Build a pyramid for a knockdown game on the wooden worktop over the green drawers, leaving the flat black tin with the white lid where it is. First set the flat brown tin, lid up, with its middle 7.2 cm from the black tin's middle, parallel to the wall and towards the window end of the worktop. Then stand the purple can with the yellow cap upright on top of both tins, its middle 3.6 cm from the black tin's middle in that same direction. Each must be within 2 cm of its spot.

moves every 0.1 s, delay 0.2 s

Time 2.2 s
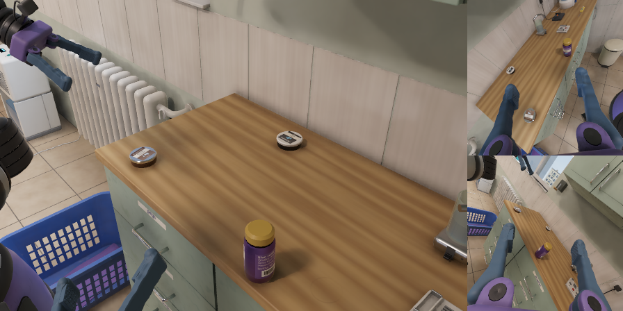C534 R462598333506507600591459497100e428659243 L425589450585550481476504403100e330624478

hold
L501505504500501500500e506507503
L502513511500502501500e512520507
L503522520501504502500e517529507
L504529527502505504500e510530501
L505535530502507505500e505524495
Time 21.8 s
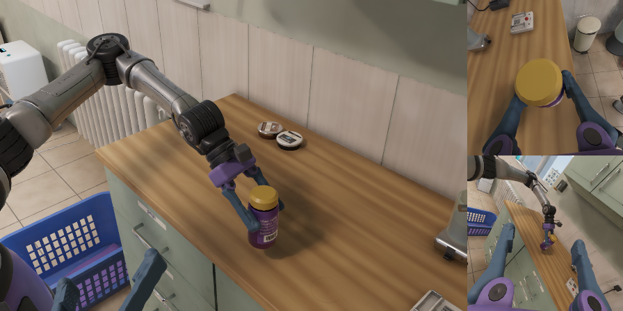C534 R462598333506507600591459497100e428659243 L512645410557566452436500423054e423601493

L509500554500486500500e476506510
L509500554501485500500e479506508
L509499553501484500500e482510507
L509500553500483500500e484507505
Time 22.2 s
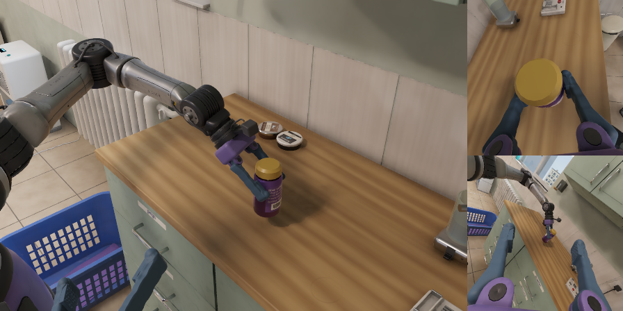C534 R462598333506507600591459497100e428659243 L516645434566567465453500412054e413605497

L509500553500482500500e488506504
L509499554500482500500e489506503
L508500554500482500500
L508499553501483500500
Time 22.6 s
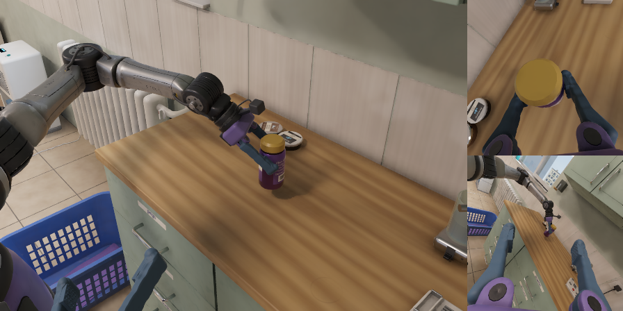C534 R462598333506507600591459497100e428659243 L520645458572567483478499402054e407608499

L508499553501483500500
L508500554500483500500
L508500554500485500500
L508499553501486500500
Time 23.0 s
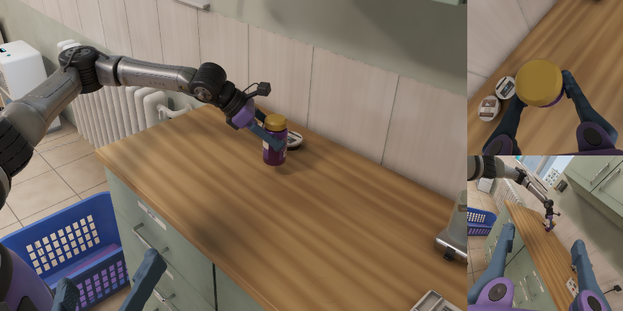C534 R462598333506507600591459497100e428659243 L524646481574567502504500400054e405609500

L508499552501487500500
L508499549500488499500
L507499542500491499500
L505499532501494500500e507494497
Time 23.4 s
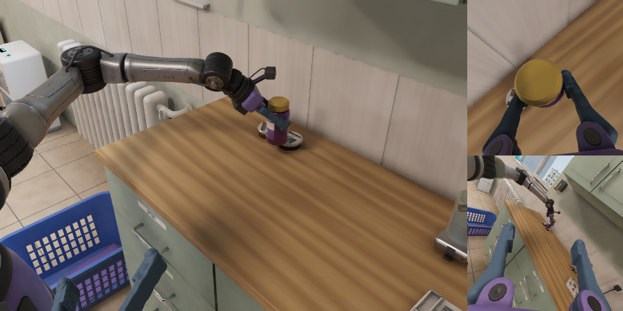C534 R462598333506507600591459497100e428659243 L527646504572567517523500403054e407609499

L503499521501496500500
L502498512
L501500507500499500500
L501499504500499500500
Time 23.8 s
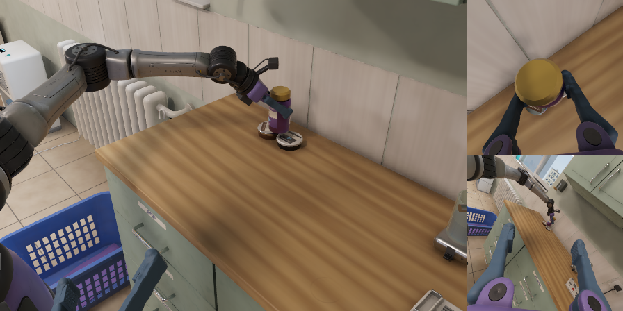C534 R462598333506507600591459497100e428659243 L529646515571567522529500404054e409607499

hold
hold
hold
L501505501
L502510503
